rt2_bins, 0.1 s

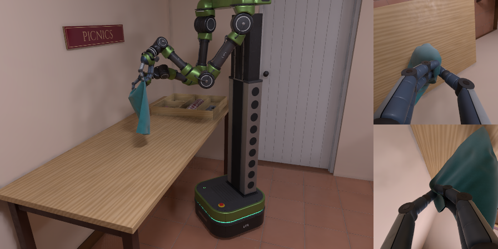R 662 -125 318, 75 16 -64, -56 67 -49, 0, tips 0 -5 147, 12 5 147, -12 7 148. L 644 85 430, 32 24 -91, 87 30 39, 0, tips 0 6 146, 12 -1 147, -12 -5 148. Base. Camera 1088 1643 726, -38 -86 -34, -91 42 -3

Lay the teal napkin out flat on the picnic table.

0 130 126 132 120 134 135 255 128 128 128 128 128 128 128 128 128 131 131 125 127 127 123 255 128 128 128 128 128 128 128 128 128 128 128 128
